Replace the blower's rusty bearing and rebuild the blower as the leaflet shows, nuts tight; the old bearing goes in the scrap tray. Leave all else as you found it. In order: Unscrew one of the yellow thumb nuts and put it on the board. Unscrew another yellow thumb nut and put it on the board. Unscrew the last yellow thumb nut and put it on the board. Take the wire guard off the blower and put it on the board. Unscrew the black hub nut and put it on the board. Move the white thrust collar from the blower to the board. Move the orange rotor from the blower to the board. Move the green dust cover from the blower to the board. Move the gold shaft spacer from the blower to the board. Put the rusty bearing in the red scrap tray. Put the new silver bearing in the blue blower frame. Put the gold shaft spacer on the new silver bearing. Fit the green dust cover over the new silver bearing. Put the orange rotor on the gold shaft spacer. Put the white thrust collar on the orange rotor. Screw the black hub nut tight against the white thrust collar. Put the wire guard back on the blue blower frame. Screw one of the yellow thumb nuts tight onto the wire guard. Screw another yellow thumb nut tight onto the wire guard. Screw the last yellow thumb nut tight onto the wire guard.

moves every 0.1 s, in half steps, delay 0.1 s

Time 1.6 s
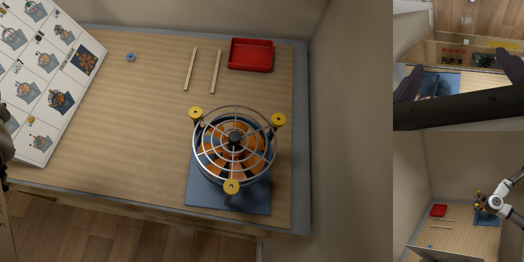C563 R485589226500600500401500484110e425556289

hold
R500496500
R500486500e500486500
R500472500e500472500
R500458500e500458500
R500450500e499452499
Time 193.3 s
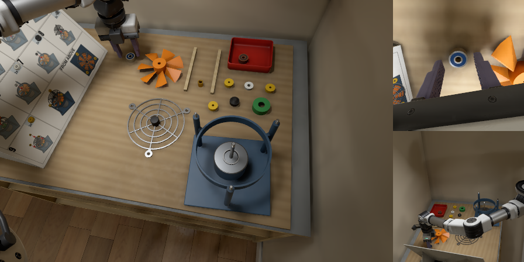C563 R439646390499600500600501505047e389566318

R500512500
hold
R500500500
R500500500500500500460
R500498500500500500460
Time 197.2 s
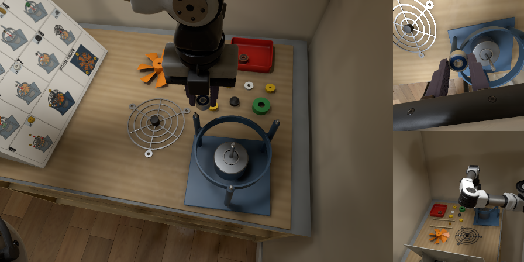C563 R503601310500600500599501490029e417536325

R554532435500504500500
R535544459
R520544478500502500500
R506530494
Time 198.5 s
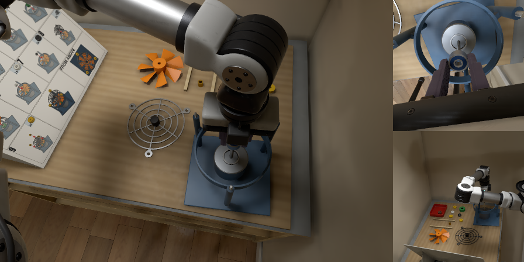C563 R514611297499600500599501487029e430540329

R501512502
R501508502
hold
hold
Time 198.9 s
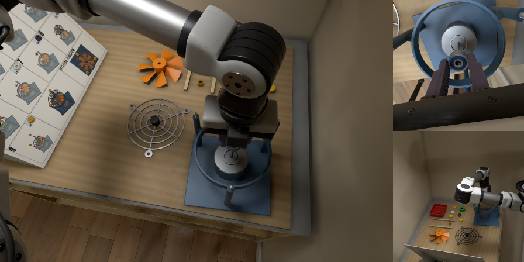C563 R514613298499600500599501487029e430540329

hold
R500520500
R500540500
R499556498
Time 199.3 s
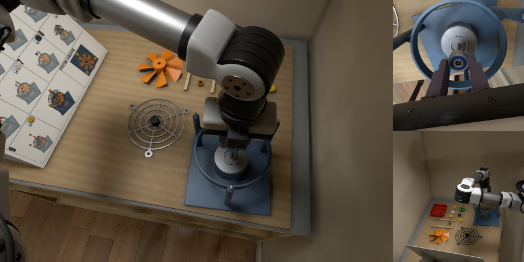C563 R514618298499600500599501487029e431542329

R499558498
R501556497
R500548500
R500536500
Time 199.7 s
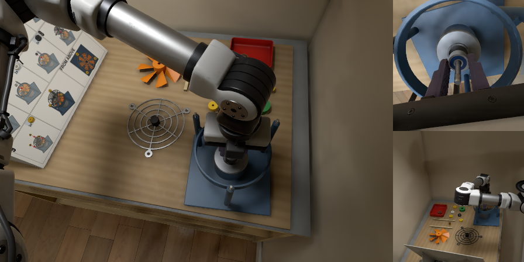C563 R514629297499600500599501487029e433547331

R500522500499500498500
R500510500
hold
hold
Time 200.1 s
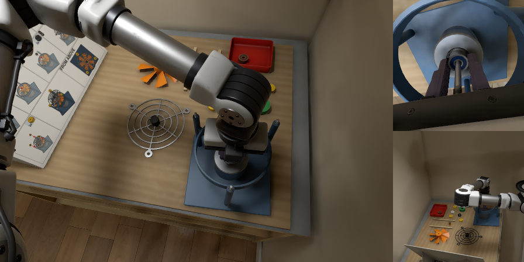C563 R514631297500600500599500487029e433549331

R500502500500500500518
hold
hold
hold
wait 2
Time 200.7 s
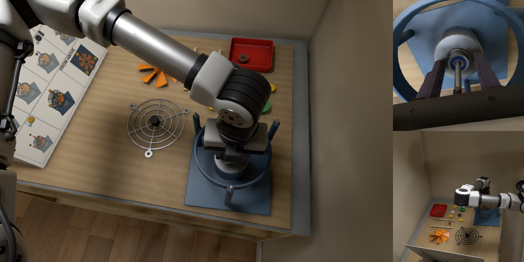C563 R514631297500600500599500487047e433549331

R500486500500500500487
R501462502
R499432509e483472493
R494408519e471462489
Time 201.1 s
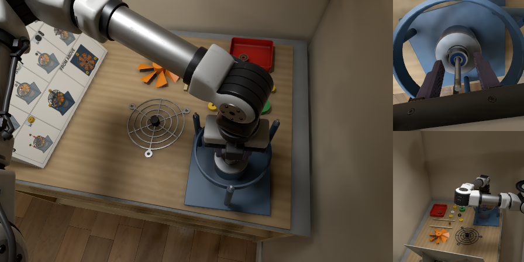C563 R514624298500600500599500487047e431546330

R489404535
R485420549
R480452566
R477486582
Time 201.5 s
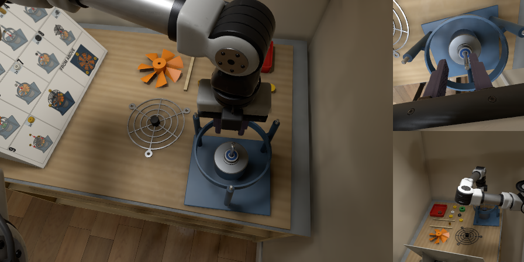C563 R511608307500600501599500487034e423539328

R471518596
R468540606
R467556608
R469566608
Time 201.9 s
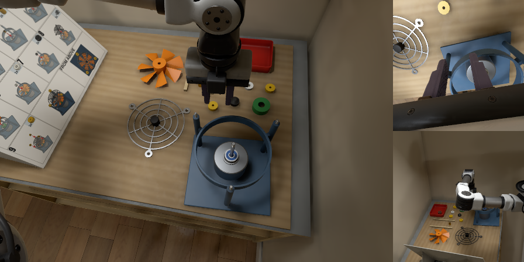C563 R505615328500600500599500487034e415545327

R470570607
R472572606
R471572603
R471572596
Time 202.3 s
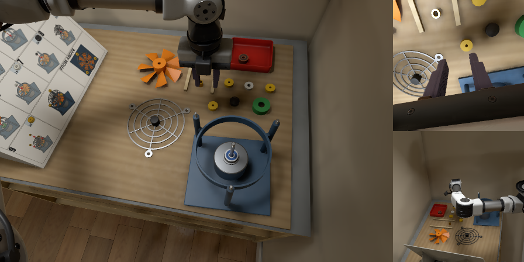C563 R499629349500600500599500487034e413554328

R474566578
R482556553
R491538528
R497518511
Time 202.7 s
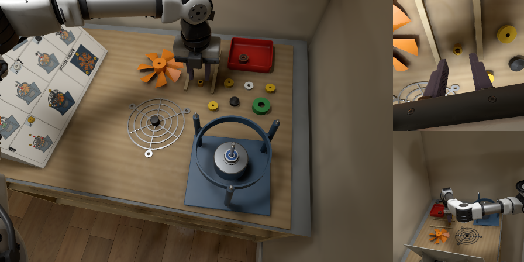C563 R495640361500600500599500487034e413560329

hold
hold
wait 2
R503498501
hold
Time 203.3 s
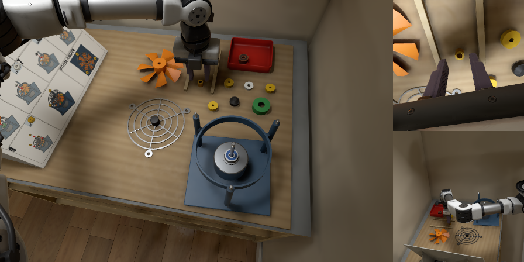C563 R495641361500600500599500487034e414561329

hold
hold
R502516499
R502532499
R501540497
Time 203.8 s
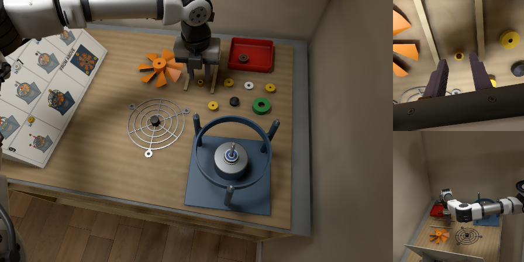C563 R496644362500600500599500487034e414562329

R500532500
R500520500
hold
hold
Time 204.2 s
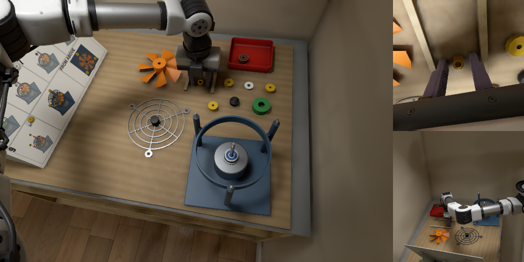C563 R496648361500600500599500487034e415565329

R500498500500500500466
hold
hold
hold
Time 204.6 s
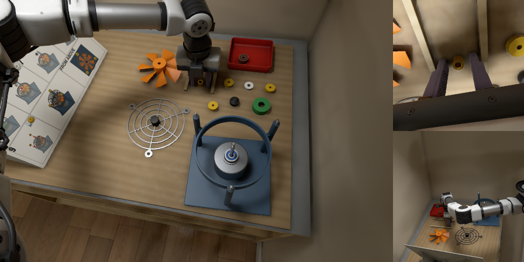C563 R496648361500600500599500487024e415565329

hold
hold
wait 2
R501476496
R503450489e491480497
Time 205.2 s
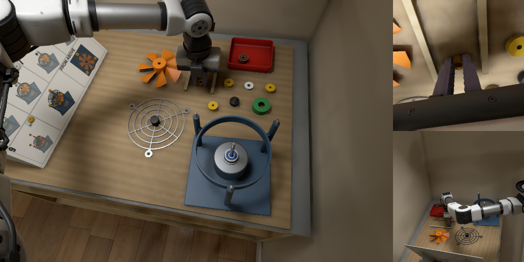C563 R496647361500600500599500487014e415564329

R510424467
R516418442
R523418418
R526428407
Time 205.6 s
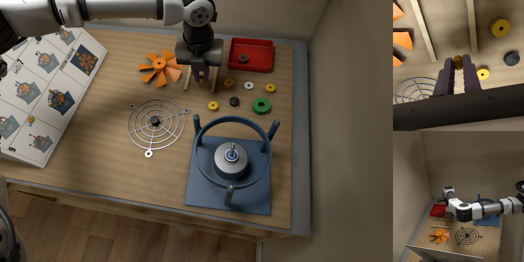C563 R498633353500600501599500487014e412555328

R528436402
R529444397
R530448395
R530452395
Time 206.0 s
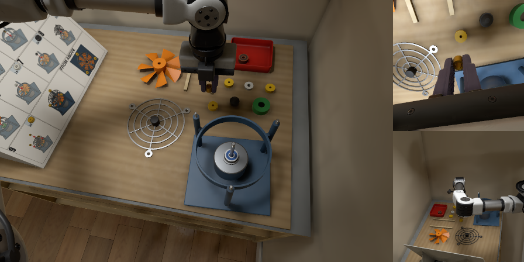C563 R503620333500600501599500487014e415547328

R531454392
R529458391
R530464393
R528474400e553486506
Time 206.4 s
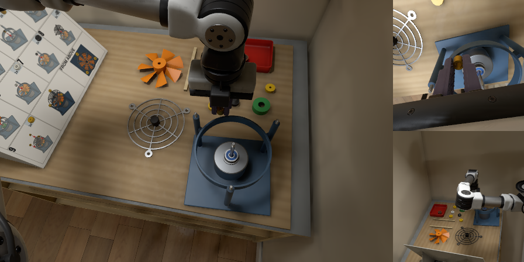C563 R509611311500600501599500487014e422540328

R524492427e544496506
R514508455
R506510481
hold
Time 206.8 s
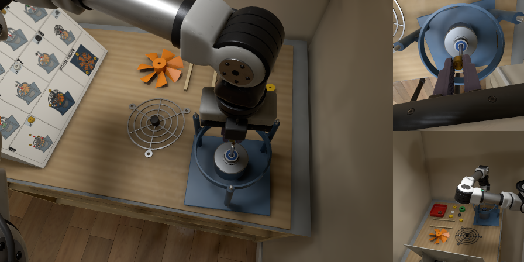C563 R513610298499600500599501487014e429540329

hold
hold
R502502499
R504504499
R502508499
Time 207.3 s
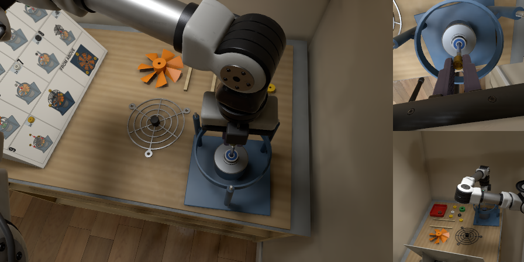C563 R514611297500600500599500487014e430540329

R501510502
R501512502
R502512499
hold
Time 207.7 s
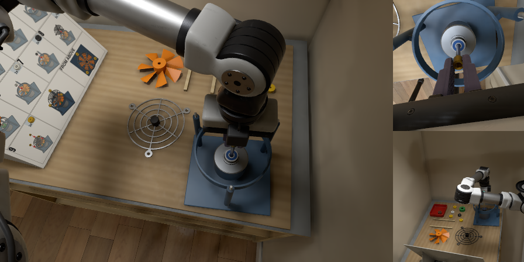C563 R514613298500600500599500487014e430541329

hold
R500500500
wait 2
R500524500
R502548499
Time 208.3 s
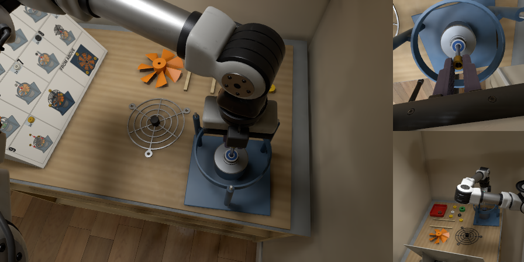C563 R514615297500600500599500487014e430542329

R501564497
R499562498
R499548498
R499530498
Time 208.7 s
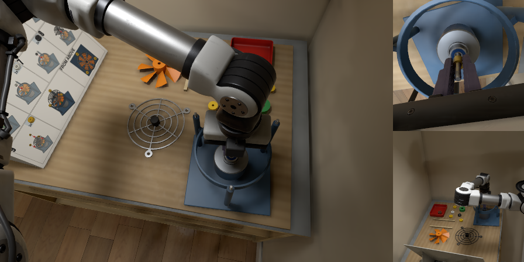C563 R514626297500600500599500487014e432547331

hold
hold
hold
R499500498498500501520
hold
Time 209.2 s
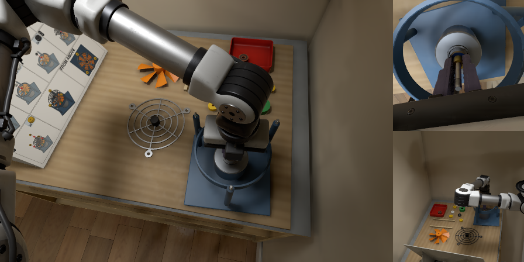C563 R514628297500600500599500487014e432548331

hold
hold
hold
R501500502
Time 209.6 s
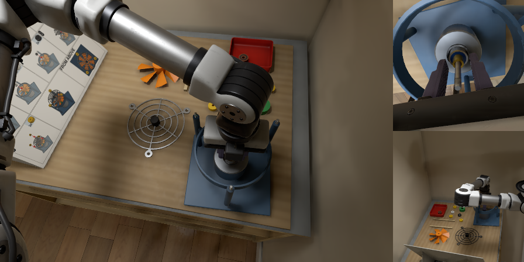C563 R514628297499600500599501487034e432548331

R501484502500500500532
R501458502
R504426507
R511400515
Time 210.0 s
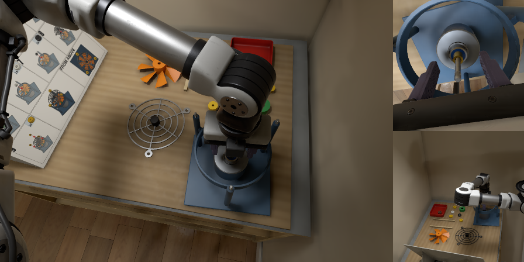C563 R514620298499600500599501487066e431544330

R521398531
R529418549500500500500
R539454571
R549488591e530516507
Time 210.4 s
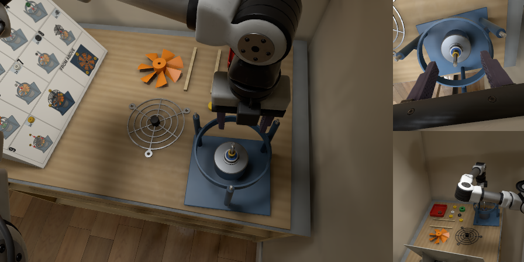C563 R521603309500600500599500487066e432538328

R556520606
R560546609
R555570602
R551590590
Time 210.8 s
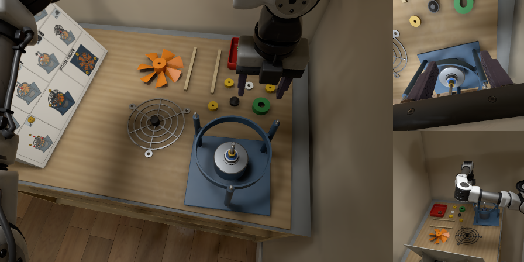C563 R531611328499600499599501487066e441545330

R542606575
R529618554
R515610533
R507586515
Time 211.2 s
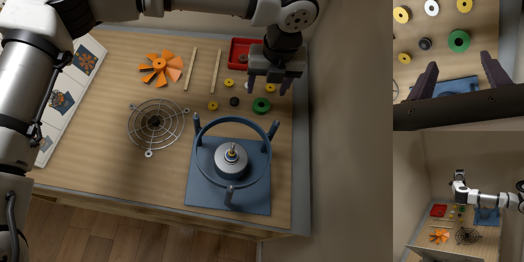C563 R538635340499600499599501487066e449558332

R503552503
R502524499
hold
hold
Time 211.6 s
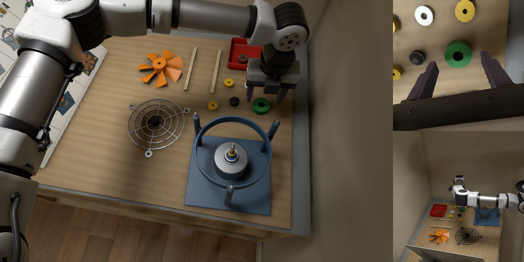C563 R538640340500600500599500487066e450561332

hold
R498518501
R497536499
R497544499
R499536498
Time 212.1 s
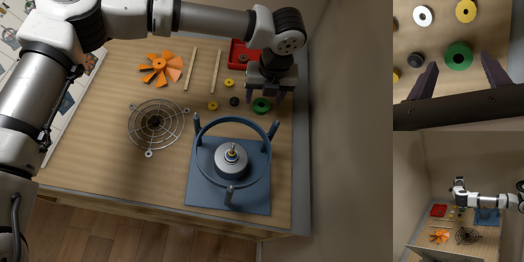C563 R538644340499600500599501487066e451564332

R499522498
hold
hold
R500500500500500500460
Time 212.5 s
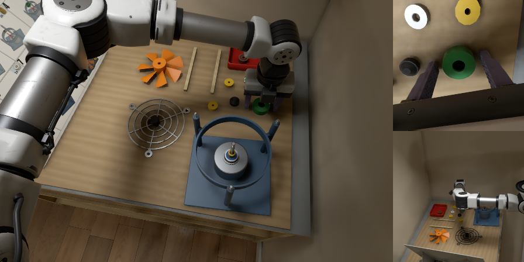C563 R538648340499600500599500487066e451566332

R500500500500500500460
R500500500500500500460
hold
R500498500500500500460
R500500500500500500460
R500500500500500500490
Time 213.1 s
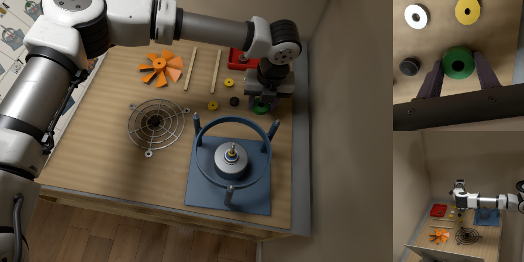C563 R538648340499600500599500487046e451566332

R500500500500500500490
R500500500500500500490
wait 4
R502474499
R501444496
R496408489
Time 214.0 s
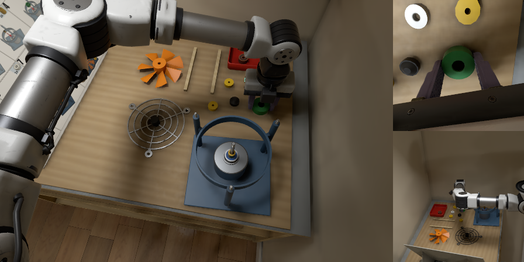C563 R538645340500600500599500487046e450563332

R490390478
R480384465
R473392450
R460410431e454450494
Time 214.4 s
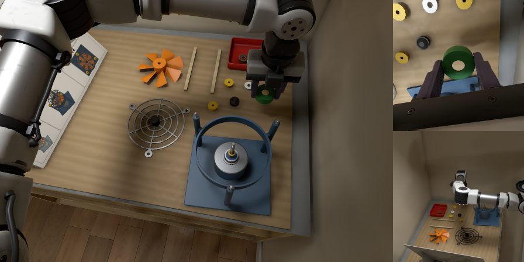C563 R535623334500600500599500487046e444550331

R450428413
R441450400
R439464394
R439478394
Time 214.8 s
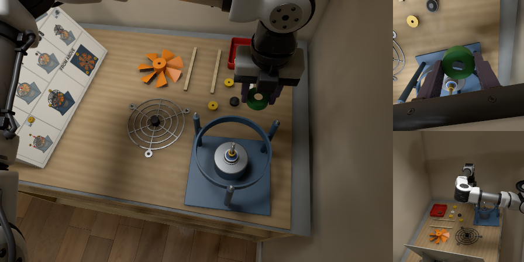C563 R525610317500600501599500487046e434542330

R442490401
R456506426
R474520454
R491518480
